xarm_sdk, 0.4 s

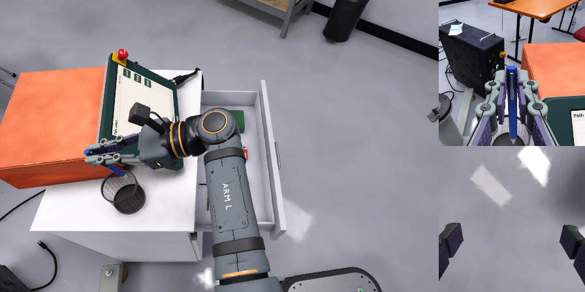R 531 -216 289, 0 0 -100, 0 100 0, 106. L 457 654 395, 8 96 -25, 100 -7 5, 11. Camera 208 475 789, 52 -10 -85, -13 -99 3
right.set_servo_cartesian([530.8, -215.6, 289.4, -179.9, -0.1, 180.0])
right.set_gripper_position(850)
left.set_servo_cartesian([456.8, 653.7, 394.9, 168.8, -75.0, 97.1])
left.set_gripper_position(86)

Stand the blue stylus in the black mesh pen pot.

right.set_servo_cartesian([530.9, -215.8, 289.4, -179.9, -0.1, 180.0])
left.set_servo_cartesian([453.8, 671.8, 390.5, 179.9, -77.8, 82.8])
left.set_gripper_position(2)
